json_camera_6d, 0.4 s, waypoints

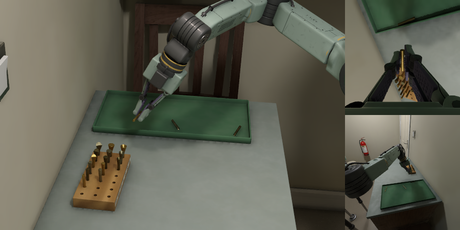R -76 -11 1430, -49 73 48, 81 58 -6, 7. Base. Camera 790, 4 -87 -49
{"arm": {"position": [-0.076, -0.011, 1.430], "rotation": [0.323, -0.357, 0.877, 0.811, 0.581, -0.062], "gripper": 0.007}, "base": [0.000, 0.000, 0.000]}

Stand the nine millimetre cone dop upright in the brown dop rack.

{"arm": {"position": [-0.089, 0.015, 1.380], "rotation": [0.011, -0.572, 0.820, 0.748, 0.549, 0.373], "gripper": 0.000}, "base": [0.000, 0.000, 0.000]}
